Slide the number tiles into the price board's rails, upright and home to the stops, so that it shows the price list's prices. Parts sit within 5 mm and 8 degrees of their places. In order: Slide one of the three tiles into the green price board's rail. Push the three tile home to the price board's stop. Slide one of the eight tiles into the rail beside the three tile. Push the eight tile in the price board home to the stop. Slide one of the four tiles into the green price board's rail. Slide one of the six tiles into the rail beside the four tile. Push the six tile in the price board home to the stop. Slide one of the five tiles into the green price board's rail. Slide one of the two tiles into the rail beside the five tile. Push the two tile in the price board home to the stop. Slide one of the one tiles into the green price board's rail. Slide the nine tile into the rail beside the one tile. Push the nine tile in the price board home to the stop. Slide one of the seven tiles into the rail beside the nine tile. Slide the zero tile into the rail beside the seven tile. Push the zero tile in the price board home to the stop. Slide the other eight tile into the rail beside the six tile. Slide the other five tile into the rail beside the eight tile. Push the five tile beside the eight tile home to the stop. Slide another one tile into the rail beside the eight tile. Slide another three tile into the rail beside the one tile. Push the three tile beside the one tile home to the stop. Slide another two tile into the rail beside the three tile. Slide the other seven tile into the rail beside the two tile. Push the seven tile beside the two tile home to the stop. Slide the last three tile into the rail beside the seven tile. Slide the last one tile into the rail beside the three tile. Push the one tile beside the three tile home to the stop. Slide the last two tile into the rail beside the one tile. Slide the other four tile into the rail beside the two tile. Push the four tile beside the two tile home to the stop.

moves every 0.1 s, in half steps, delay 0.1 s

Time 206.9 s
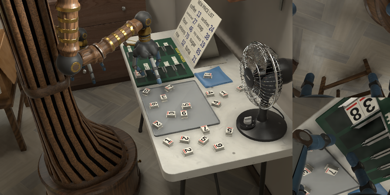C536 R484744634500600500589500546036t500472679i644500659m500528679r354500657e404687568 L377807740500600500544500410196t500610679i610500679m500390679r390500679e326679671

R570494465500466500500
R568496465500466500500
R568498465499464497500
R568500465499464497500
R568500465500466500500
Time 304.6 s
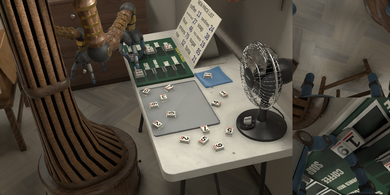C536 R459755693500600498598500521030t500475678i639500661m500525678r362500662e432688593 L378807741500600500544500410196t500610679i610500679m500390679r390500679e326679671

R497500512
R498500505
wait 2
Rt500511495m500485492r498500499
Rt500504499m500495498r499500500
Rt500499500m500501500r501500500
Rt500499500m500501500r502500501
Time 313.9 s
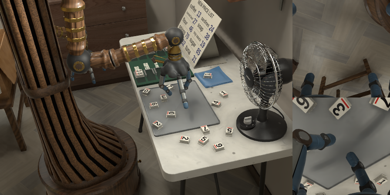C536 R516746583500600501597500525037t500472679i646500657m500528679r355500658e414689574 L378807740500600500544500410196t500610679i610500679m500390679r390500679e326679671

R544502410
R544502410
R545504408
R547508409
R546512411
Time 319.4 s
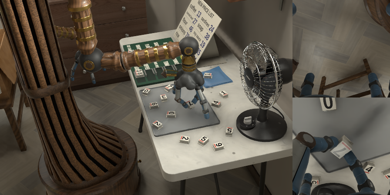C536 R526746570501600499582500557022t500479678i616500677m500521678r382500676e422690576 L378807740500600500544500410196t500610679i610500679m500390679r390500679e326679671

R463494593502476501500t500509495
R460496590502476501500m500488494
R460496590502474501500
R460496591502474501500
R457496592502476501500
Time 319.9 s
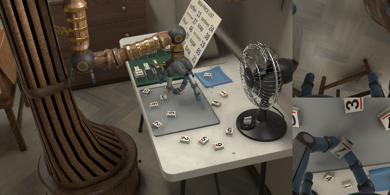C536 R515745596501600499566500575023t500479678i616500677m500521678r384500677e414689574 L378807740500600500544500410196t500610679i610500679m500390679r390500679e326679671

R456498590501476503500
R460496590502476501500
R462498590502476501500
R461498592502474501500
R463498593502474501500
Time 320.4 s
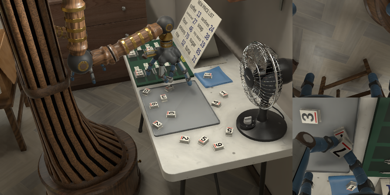C536 R505744619500600499549500587022t500479678i616500677m500521678r384500677e412689573 L378807740500600500544500410196t500610679i610500679m500390679r390500679e326679671

R464498591502476501500
R462500590502476501500
R461502592502476501500
R462504595502476501500
R461502594502474501500
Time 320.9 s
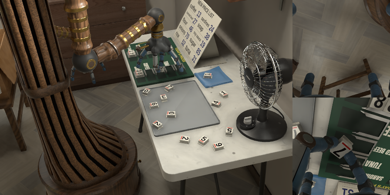C536 R494745645500600499527501596022t500479678i616500677m500521678r384500677e417689576 L378807740500600500544500410196t500610679i610500679m500390679r390500679e326679671

R459504593502474501500
R457502592502476501500
R457500592502476501500
R460502591502476501500
R460504590502476501500
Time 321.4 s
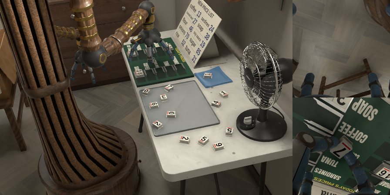C536 R482746674500600499501501600022t500479678i616500677m500521678r384500677e428689587 L378807740500600500544500410196t500610679i610500679m500390679r390500679e326679671

R464506587502476501500
R465510583504476502500
R469514574504480502500
R475518557503486499500
R480518535503490499500
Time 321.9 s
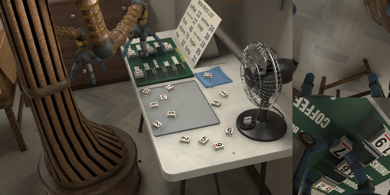C536 R473750696500600499481501598022t500479678i616500677m500521678r384500677e437687599 L378807741500600500544500410196t500610679i610500679m500390679r390500679e326679671

R490518513
R496514498
hold
R501500498502500501500
R501498498
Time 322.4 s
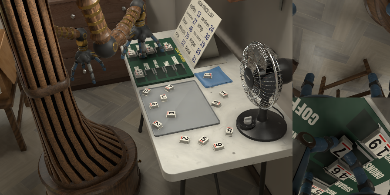C536 R472753698500600500479500598022t500479678i616500677m500521678r384500677e437687600 L377807740500600500544500410196t500610679i610500679m500390679r390500679e326679671

hold
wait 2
R500500496
hold
R500498496
hold
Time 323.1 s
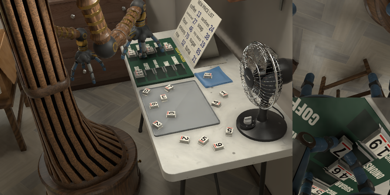C536 R472753698500600500479500598022t500479678i616500677m500521678r384500677e437687599 L378807741500600500544500410196t500610679i610500679m500390679r390500679e326679671

hold
Ri509500494r492500495
Ri511500493r491500494
Ri512500493r489500493
Ri514500491r488500492
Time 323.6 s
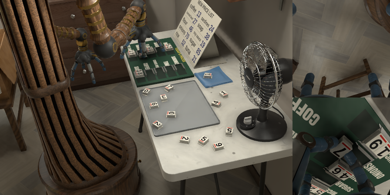C536 R472753697500600500479500598022t500479678i625500671m500521678r376500672e437687599 L378807741500600500544500410196t500610679i610500679m500390679r390500679e326679671

Ri513500491r487500491
Ri511500491r487500491
Rr491500493
hold
hold
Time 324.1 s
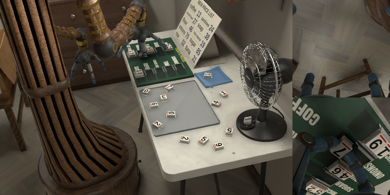C536 R472753697500600500479500598022t500479678i639500661m500521678r361500662e437687599 L378807741500600500544500410196t500610679i610500679m500390679r390500679e326679671

R498500499
R497504501
R496506500
R496506498
R499504497
R499504497
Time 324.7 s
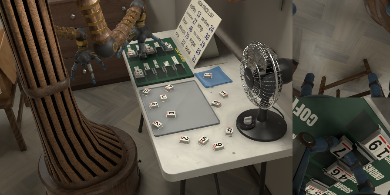C536 R471754698500600500479500598022t500479678i638500661m500521678r361500661e437687600 L378807741500600500544500410196t500610679i610500679m500390679r390500679e326679671

hold
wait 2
Rt500504498i501500499m500494497
Rt500499500i500501500m500499500
Ri501500500m500501500
Rt500499500i501500500m500502500
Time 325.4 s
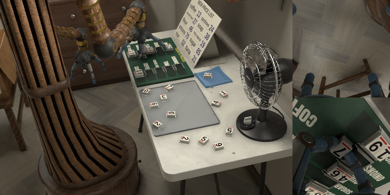C536 R471755698500600500479500598025t500477678i638500662m500522678r361500661e437687599 L377807741500600500544500410196t500610679i610500679m500390679r390500679e326679671

Rt500498500i500499500m500502500
Rt500497500m500503500
Rt500492500i503500499m500508500r498500499
Ri505500497r496500498
Ri502500500r499500500
Rt500498501i502500499m500503501r500500501
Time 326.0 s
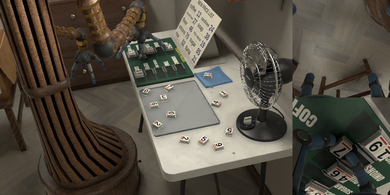C536 R471755698500600500479500598041t500469678i642500660m500530678r358500659e437687599 L378807741500600500544500410196t500610679i610500679m500390679r390500679e326679671

R499494497i502500499r500500501
R500488496i503500498r499500500
R500480496r497500498
R499476497r497500497
R500474491500502500500r497500498
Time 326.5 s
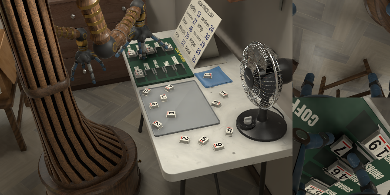C536 R471752698500600500479500598044t500468679i646500657m500532679r357500660e437687599 L378807741500600500544500410196t500610679i610500679m500390679r390500679e326679671

R505474478500508500500
R510476458500516500500
R514480438500524500500
R517486422500528500500
R520490415500532500500
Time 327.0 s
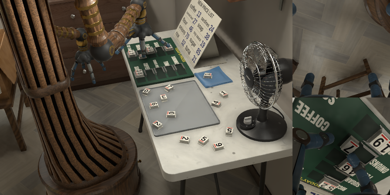C536 R473746689500600501490499600044t500468679i646500658m500532679r354500657e433688593 L378807741500600500544500410196t500610679i610500679m500390679r390500679e326679671

R521494413497536501500
R519494412497536501500
R520496410498536499500
R520498410498536499500
R522498411498534499500
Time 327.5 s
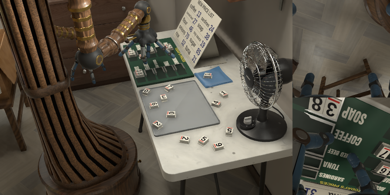C536 R480744663500600501527499596044t500468679i646500658m500532679r354500657e419689578 L378807741500600500544500410196t500610679i610500679m500390679r390500679e326679671

R523496414498534499500
R523498414500536500500
R523500414500536500500
R522500411498534499500
R523502409498534499500
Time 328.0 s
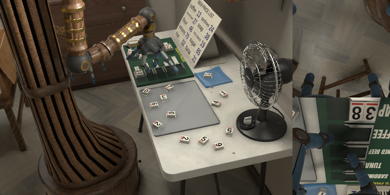C536 R486744639500600501558499582044t500468679i646500658m500532679r354500657e408688570 L378807740500600500544500410196t500610679i610500679m500390679r390500679e326679671

R523502409497536501500
R523500409498536499500
R522502411498536499500
R524504412498536499500
R523506414500534500500
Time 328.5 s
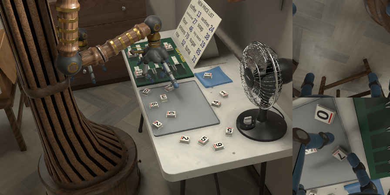C536 R493744614500600501582500557044t500468679i646500658m500532679r354500657e400686568 L377807740500600500544500410196t500610679i610500679m500390679r390500679e326679671

R521504413500534500500
R520506410498536499500
R522508411498536499500
R524508412498534499500
R523510414498534499500
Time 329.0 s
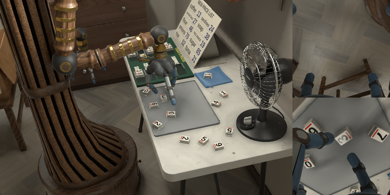C536 R499746590500600501597500526044t500468679i646500658m500532679r354500657e398686570 L377807740500600500544500410196t500610679i610500679m500390679r390500679e326679671

R522510416498536499500
R522510416498534499500
R518512425498530499500
R514516438500526500500
R509518456500518500500
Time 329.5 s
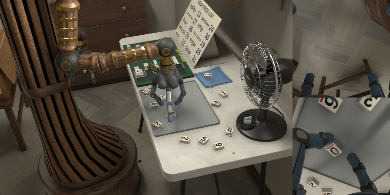C536 R505749568500600501600500495044t500468679i646500658m500532679r354500657e402687572 L378807740500600500544500410196t500610679i610500679m500390679r390500679e326679671

R504516476498510499500
R502510490
R499504497
hold
hold
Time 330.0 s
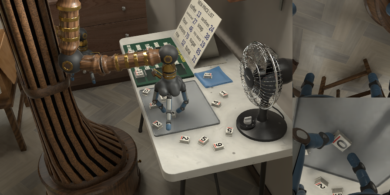C536 R506753563500600501599500488044t500468679i646500658m500532679r354500657e403687573 L378807740500600500544500410196t500610679i610500679m500390679r390500679e326679671

hold
hold
hold
R499500502
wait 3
R498506499
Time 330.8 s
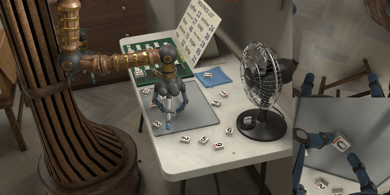C536 R506753563500600500599500488044t500468679i646500658m500532679r354500657e403687573 L378807740500600500544500410196t500610679i610500679m500390679r390500679e326679671

R498512499
R498516499500502500500
R498516499
R498516499
R498514499
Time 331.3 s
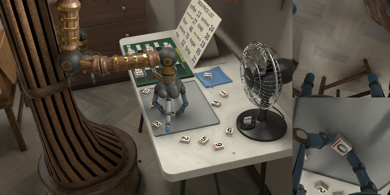C536 R506756563500600500599500487044t500468679i646500658m500532679r354500657e402687573 L378807740500600500544500410196t500610679i610500679m500390679r390500679e326679671

R498508499
hold
hold
Rt500505500m500495500
hold
R500496500t500505500m500495500
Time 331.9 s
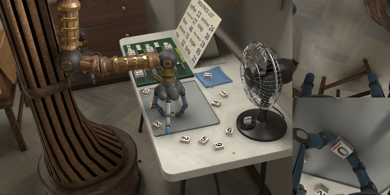C536 R506758563500600500599500487040t500471679i646500658m500530679r354500657e402687573 L377807740500600500544500410196t500610679i610500679m500390679r390500679e326679671

R500488500t500512495i498500501m500483492r502500502
R500480500t500517491i494500505m500475487r506500505
R498476499t500514492i492500506m500479489r510500508
R497472507t500512494i492500506m500482491
R495470526500498500500t500511495i492500506m500483492r508500506
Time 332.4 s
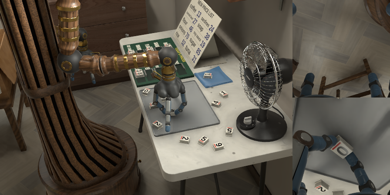C536 R506753563500600500599500487030t500475678i639500663m500525678r361500664e402687573 L378807740500600500544500410196t500610679i610500679m500390679r390500679e326679671

R489474550500496500500i492500506r508500506
R484478570500494500500i492500505r508500505
R481480583500494500500t500510495i492500505m500485492r508500505
R477486592502492501500t500509495i492500505m500486493r507500504
R474488598502492501500t500508496i492500505m500488494r508500505
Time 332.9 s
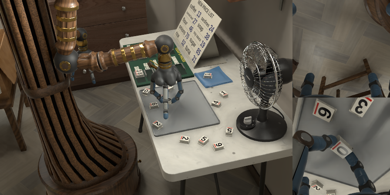C536 R502747581501600500600499492030t500475678i628500671m500525678r372500671e398686572 L377807740500600500544500410196t500610679i610500679m500390679r390500679e326679671

R473488600502492501500i491500505m500489495r507500504
R474488598502492501500
R475492596502492501500m500488494
R474494598502492501500i497500501
R472496597500492500500
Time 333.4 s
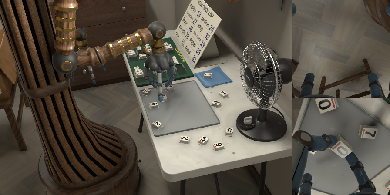C536 R495744609501600500600499499031t500475678i618500676m500525678r380500676e399686571 L377807740500600500544500410196t500610679i610500679m500390679r390500679e326679671

R474496598502492501500
R476498599502492501500
R477500597502492501500
R476500594502492501500
R474500593502492501500
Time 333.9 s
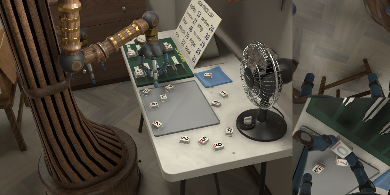C536 R488744636500600499600500507031t500475678i616500677m500525678r380500676e407688575 L377807740500600500544500410196t500610679i610500679m500390679r390500679e326679671

R474502593502492501500
R476502594502494501500
R475504596502492501500
R475506596504492500500
R477508597504492500500
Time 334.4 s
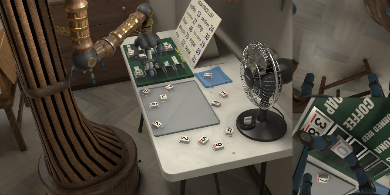C536 R481745660500600499599500513031t500475678i616500677m500525678r380500676e417689580 L377807740500600500544500410196t500610679i610500679m500390679r390500679e326679671

R478510595502492501500
R477512591502492501500
R479516576504494502500
R484518556504496502500
R489520535
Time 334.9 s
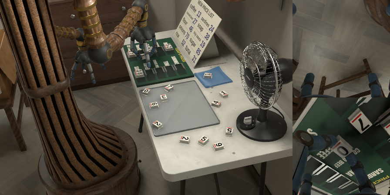C536 R475749687500600499598500520031t500475678i616500677m500525678r380500676e434688593 L378807741500600500544500410196t500610679i610500679m500390679r390500679e326679671

R494518513
R498512499
hold
R501500498503498499500
hold
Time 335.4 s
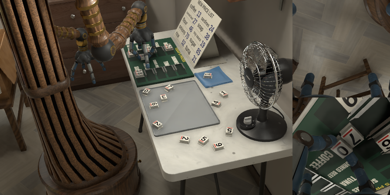C536 R474753690500600500598500521031t500475678i616500677m500525678r380500676e435688594 L377807740500600500544500410196t500610679i610500679m500390679r390500679e326679671

hold
Ri510500494r493500495
R499498497i511500493
Ri511500493r493500495
Ri512500492r491500493
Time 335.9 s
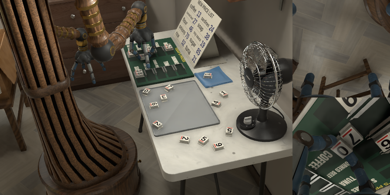C536 R474753691500600500598499521031t500475678i624500672m500525678r375500672e435688594 L377807741500600500544500410196t500610679i610500679m500390679r390500679e326679671

Ri512500491r490500493
Ri512500491r490500492
Rr491500493
hold
hold
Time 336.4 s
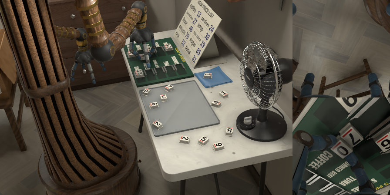C536 R474753691500600500598500521031t500475678i640500661m500525678r361500661e435688594 L378807741500600500544500410196t500610679i610500679m500390679r390500679e326679671

hold
hold
R500498496
hold
R499498497
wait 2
R499502497
R497506497
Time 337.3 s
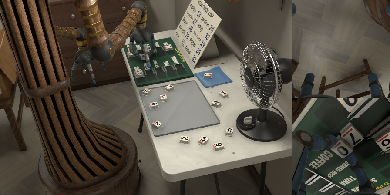C536 R474753690500600500598499521031t500475678i640500660m500525678r360500661e434688594 L377807741500600500544500410196t500610679i610500679m500390679r390500679e326679671

R497508497
R496508498
R497506503
R496502509
R496500514
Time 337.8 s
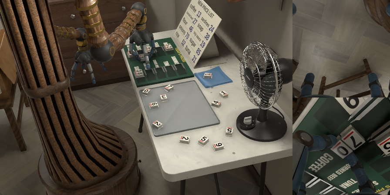C536 R473755691500600500598500521031t500475678i640500660m500525678r360500661e435688594 L377807740500600500544500410196t500610679i610500679m500390679r390500679e326679671

R496500518
R496498518
R495498515
R494498513
R495498511
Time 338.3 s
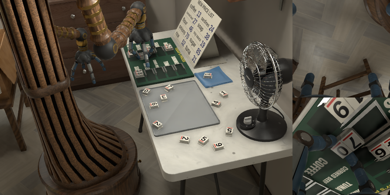C536 R472755696501600500598499522031t500475678i640500660m500525678r360500661e438687597 L378807741500600500544500410196t500610679i610500679m500390679r390500679e326679671

R498498505
hold
hold
Rt500506497m500491496
Rt500502499m500497499
Rt500499500m500501500
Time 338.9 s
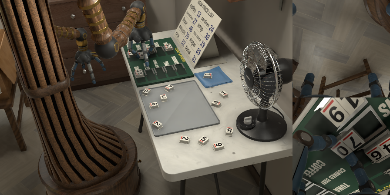C536 R472755697500600500598499521031t500475678i640500660m500525678r360500661e439687598 L378807740500600500544500410196t500610679i610500679m500390679r390500679e326679671

Rt500499500m500501500
Rt500498500m500502500
Rt500498500m500502500
Rt500495500i501500500m500505500r499500500
Rt500496500i502500500r498500499
